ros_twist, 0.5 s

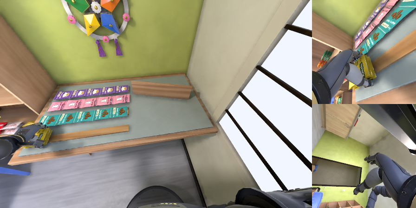R -10 203 -26, 7 100 -1, -94 7 33, 96, tips 15 -12 123, 21 106 124, 4 106 125, -13 107 122, -28 104 102. L 474 555 34, 17 22 -96, -98 -7 -19, 79, tips 16 1 124, 21 -93 125, 4 -93 125, -13 -94 121, -27 -88 109. Base. Head -7 48. Camera 128 -9 603, 66 -8 -74, -12 -99 0

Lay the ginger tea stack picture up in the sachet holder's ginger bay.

right_twist: {linear: {x: 0.000, y: 0.000, z: 0.000}, angular: {x: 0.00, y: 0.00, z: 0.00}}
right_gripper: {position: 0.096}
right_thumb: {thumb_x: 0.000, thumb_y: 0.000, thumb_z: 0.000}
right_index: {index_x: 0.000, index_y: 0.000, index_z: 0.000}
right_middle: {middle_x: 0.000, middle_y: 0.000, middle_z: 0.000}
right_ring: {ring_x: 0.000, ring_y: 0.000, ring_z: 0.000}
right_little: {little_x: 0.000, little_y: 0.000, little_z: 0.000}
left_twist: {linear: {x: -0.001, y: -0.001, z: 0.014}, angular: {x: 0.00, y: 0.00, z: 0.00}}
left_gripper: {position: 0.065}
left_thumb: {thumb_x: -0.002, thumb_y: 0.010, thumb_z: 0.002}
left_index: {index_x: 0.000, index_y: -0.006, index_z: 0.000}
left_middle: {middle_x: 0.000, middle_y: -0.003, middle_z: 0.000}
left_ring: {ring_x: 0.002, ring_y: -0.001, ring_z: 0.002}
left_little: {little_x: 0.000, little_y: 0.000, little_z: 0.000}
cmd_vel: {linear: {x: 0.000, y: 0.000}, angular: {z: 0.000}}
head: {pan: 0.00, tilt: 0.00}
